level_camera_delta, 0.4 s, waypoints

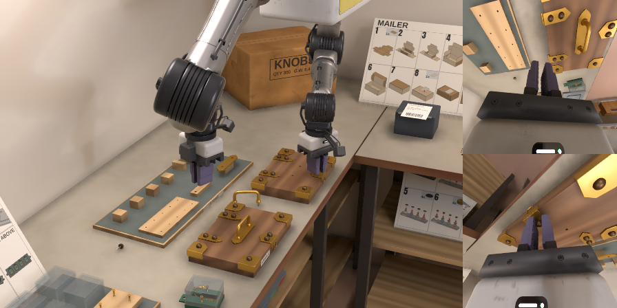R 218 795 1594, 0 100 5, -82 2 -58, 11. L -72 700 1357, 0 100 0, 67 0 -74, 9. Base. Camera 1648, 0 43 90, 100 1 0

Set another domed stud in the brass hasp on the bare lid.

R500505501500500500496 L500500500500500500501 B500500500
